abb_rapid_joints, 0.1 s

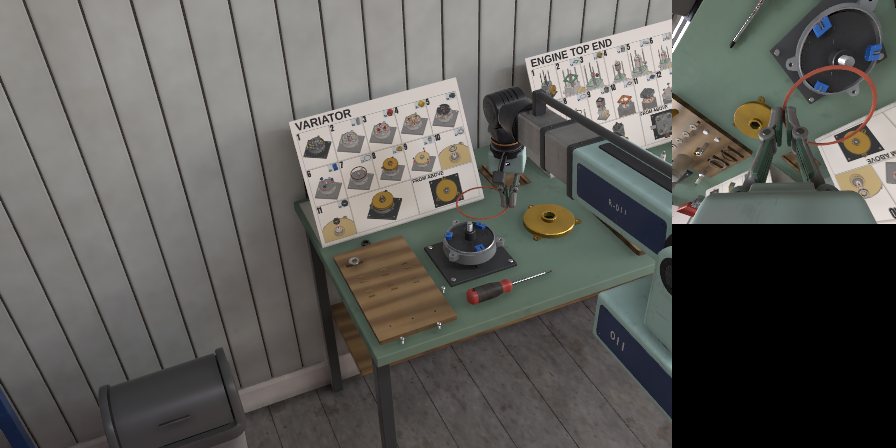R joints 91 82 78 78 -3 -84 36, 23 -603 117, -5 3 -100, 80 -60 -6, 4. Torso joints 673. Base. Camera 714 546 1120, -20 -76 -62, -94 33 -11
MoveAbsJ [91.5,81.9,78.3,78.3,-2.9,-83.7,35.8], vmax, fine, tool0;
g_MoveTo 4.0;
Set_torso [672.9];
Set_base [0.0,0.0,0.0];

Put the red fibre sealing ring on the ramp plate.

MoveAbsJ [87.3,81.5,65.4,65.4,-2.9,-83.3,33.4], vmax, fine, tool0;
g_MoveTo 0.4;
Set_base [-0.1,0.0,0.0];
